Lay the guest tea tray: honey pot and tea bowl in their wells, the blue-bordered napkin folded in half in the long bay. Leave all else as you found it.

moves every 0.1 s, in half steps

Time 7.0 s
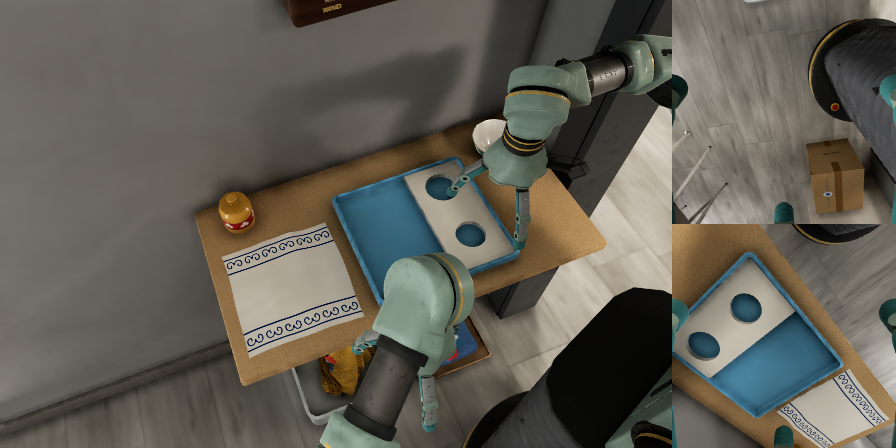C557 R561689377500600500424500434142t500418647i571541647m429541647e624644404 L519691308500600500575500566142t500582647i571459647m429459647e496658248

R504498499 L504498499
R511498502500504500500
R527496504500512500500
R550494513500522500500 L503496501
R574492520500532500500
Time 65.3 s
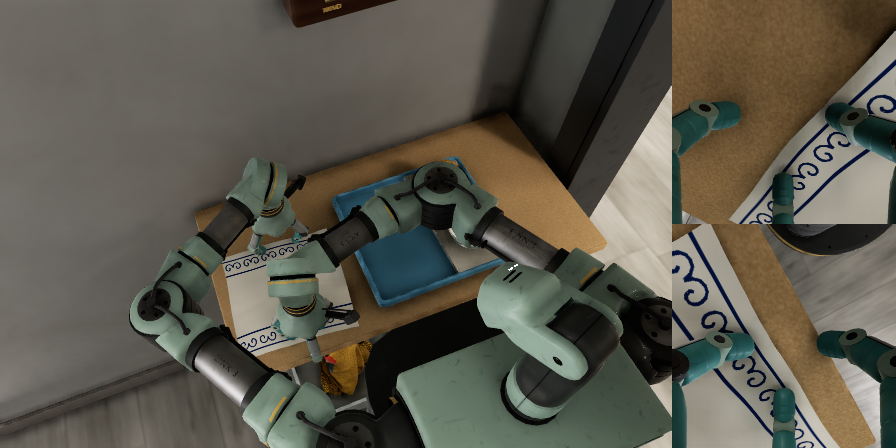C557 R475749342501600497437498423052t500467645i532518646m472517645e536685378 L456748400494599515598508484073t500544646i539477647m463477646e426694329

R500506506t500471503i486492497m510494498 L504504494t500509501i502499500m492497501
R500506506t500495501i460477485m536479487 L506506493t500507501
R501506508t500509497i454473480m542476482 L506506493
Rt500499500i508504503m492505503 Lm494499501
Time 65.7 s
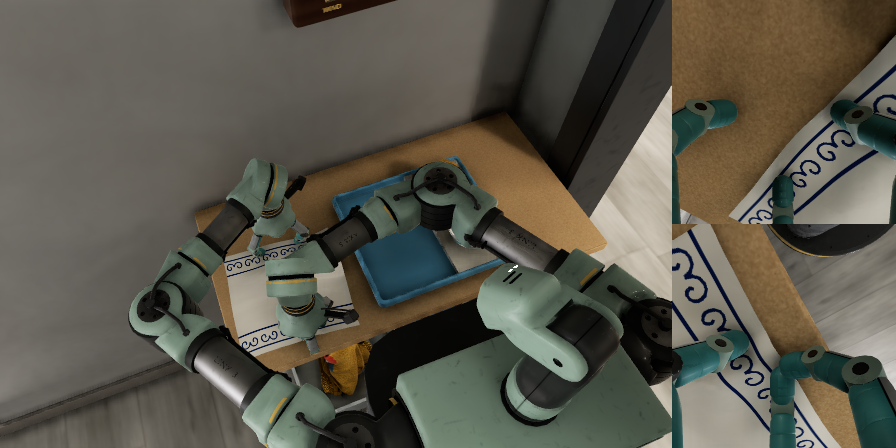C557 R475749343502600497436499423015t500465645i505499639m495499639e536685377 L456748400494599515598508484077t500546647i540477647m460476647e426694329

Rt500490501i535521508m465521508
R501496497500500500500t500485502i534523507m466523507 L502498499500500500500
Rt500483502i522514502m476515502
Rt500486501m481513501 Lt500506500
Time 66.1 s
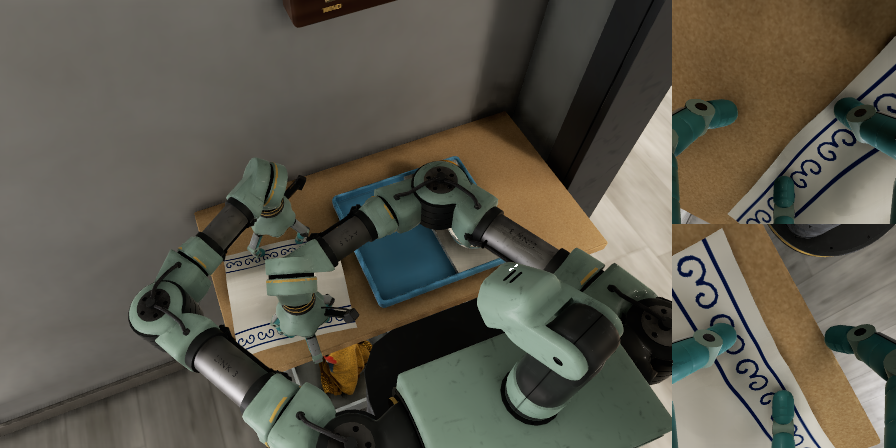C557 R475749343502600497436499423070t500451647i538521647m468518645e536685378 L456747400494599515598508484080t500550647i540477647m459476647e426694329

Rt500498500m483511500
Rt500504500m485510501 Lt500501500m496500500
Rm487508501 Lt500494499i490506498m508505498
Lt500480497i476514494m524514494
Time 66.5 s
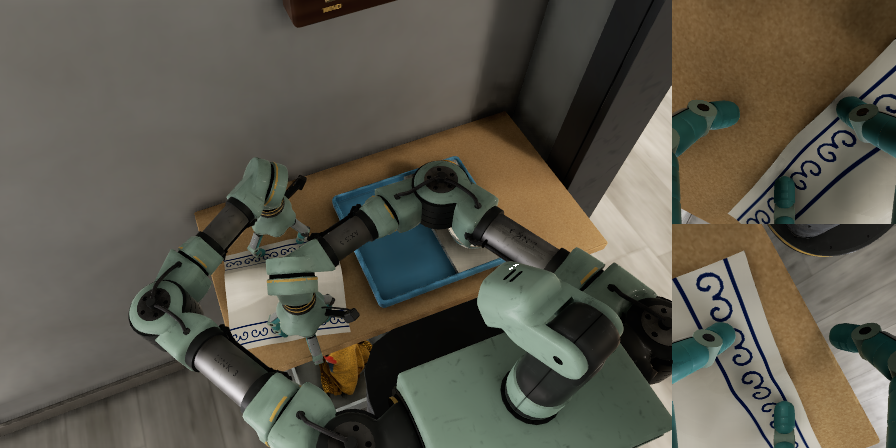C557 R475749343502600497436499423078t500452647i540523647m459524646e536685378 L456748400494599515598508484075t500549647i536479646m460478646e426694329

Rm491505501 Lt500468492i464521485m538521485
Rt500501500 Lt500470492i469518486m534519486
Lt500482496i483510494m518510494
Rm493504501 Lt500519506i528484511m474485510
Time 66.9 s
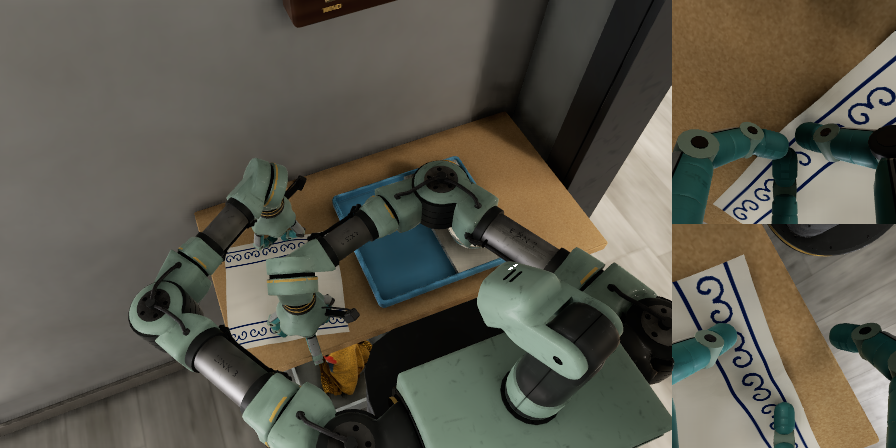C557 R475748343502600497436499423079t500453647i540523647m457525646e536685378 L456748400494599515598508484005t500517640i506498635m493497636e426694329

Rm494503501 Lt500529507i534479512m467480511
Lm470482508
Rm495503502 Lt500510500i516491502
Lt500503499
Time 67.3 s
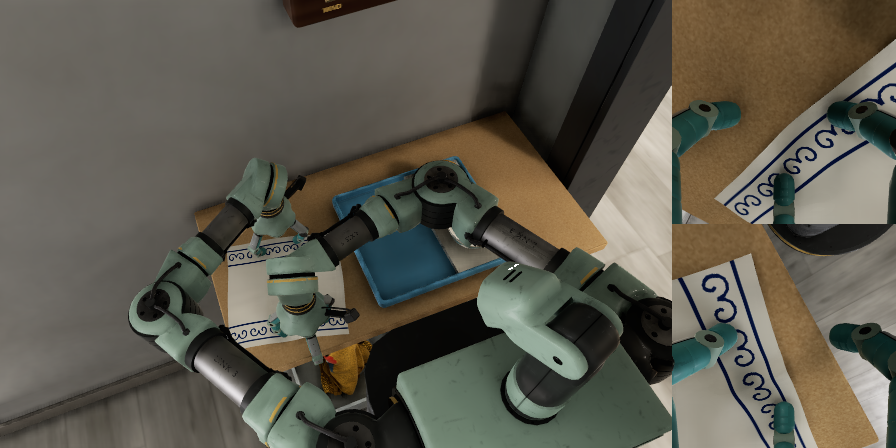C557 R475748343502600497436499423078t500453647i540523647m458525646e536685378 L456748400494599515598508484072t500544646i538478646m462478646e426694329

Rm496502502 Lt500502499
Rm496502501 Lt500503500
Lt500502501
Rm496502500 Lt500501501m499499500
R502504499500500500500
Rm497502500
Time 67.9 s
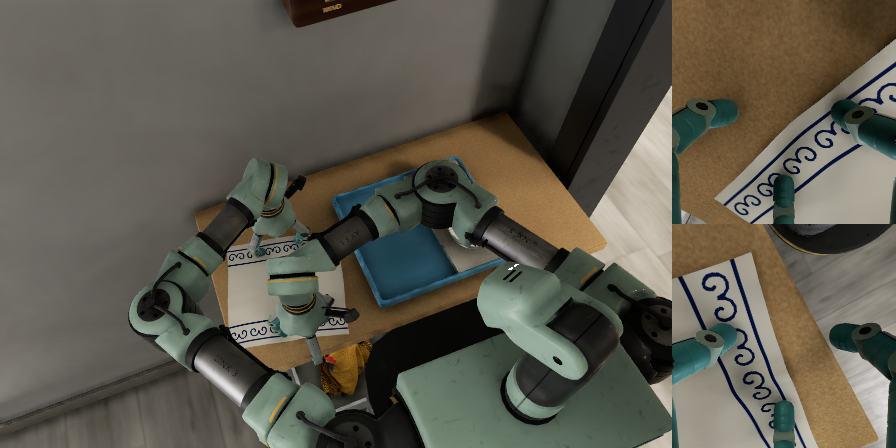C557 R475748343501600497436498423078t500453647i540523647m458524647e536685378 L456748400494599515598508484077t500547647i540477647m460477646e426694329

Lm498499501
R502504499500500500500
Rm497501501
Rm498501501
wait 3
R504504500 Lm498499500
R510504503m499501501
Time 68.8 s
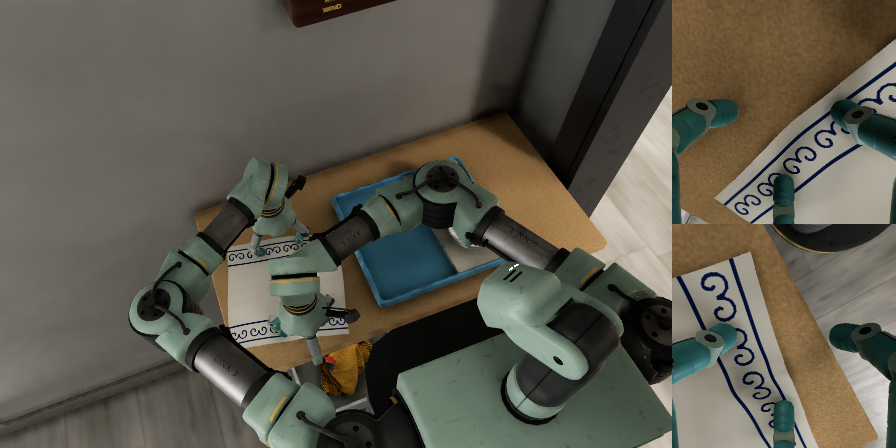C557 R475749343500600497436498423077t500453647i540523647m459524647e536685378 L456748400494599515598508484077t500547647i540477647m460477647e426694329

R515504505m499501500
R520504507m499500500 Lm497499500
R523504508m500498500
R523504508t500498500
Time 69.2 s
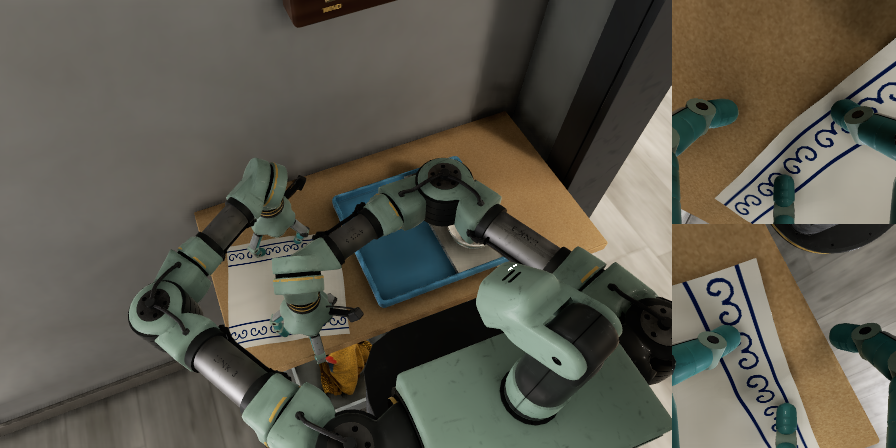C557 R476749343500600497437498423078t500456646i540523647m457528647e538685380 L456748400494599515598508484076t500547647i540477647m461477647e426694329

R523504508t500497500m503495500
R523504508m504493500 L502498499
R525504509t500497500m505492500
R524504508m505491500
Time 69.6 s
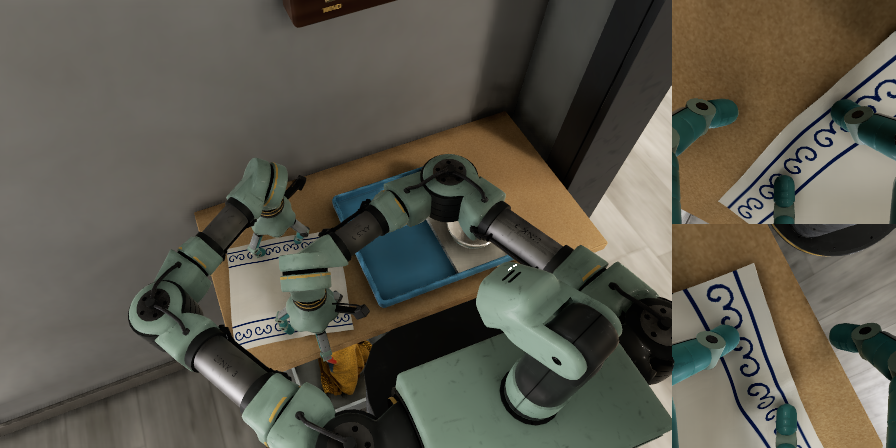C557 R479749345500600497437498422079t500455646i540523647m456528647e540685382 L456748400494599515598508484077t500547647i540477647m460477647e426694329

R524504508t500496501m506491500
R524504508m506491500
R522504506m507491500
Rm506492500 Lm498498500
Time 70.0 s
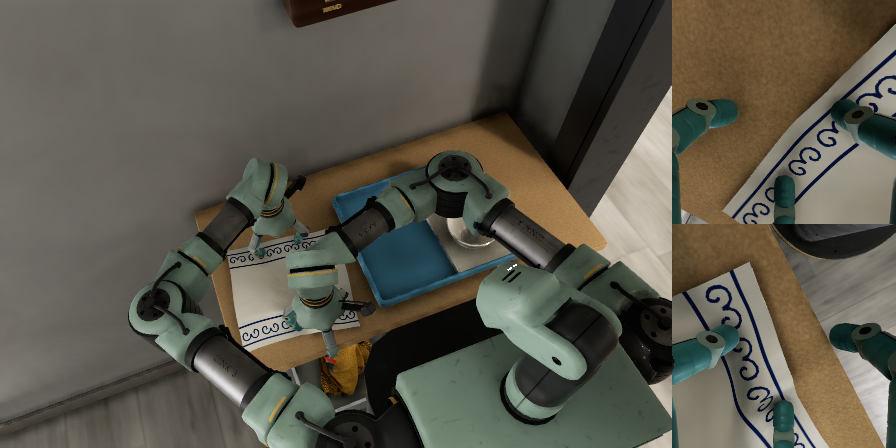C557 R482749346500600498437498422076t500455646i540523647m459523647e542685384 L456748400494599515598508484077t500547647i540477647m459477647e426694329

hold
Rt500495500m504494499
Rm504495499
Rm504496499
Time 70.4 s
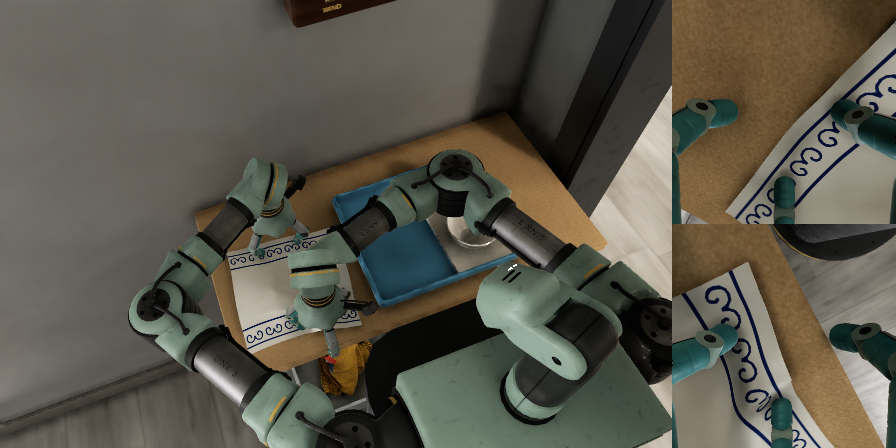C557 R483749346500600498437498423075t500454646i540523647m461520646e543685384 L456748400494599515598508484078t500547647i540477647m459477646e426694329

R507504502t500496501
Rm502498500
Rm502499500 Lm500499501
hold
Rm501500501
Rm500501501 Lm500499500
Rt500500501i498499500m502500501
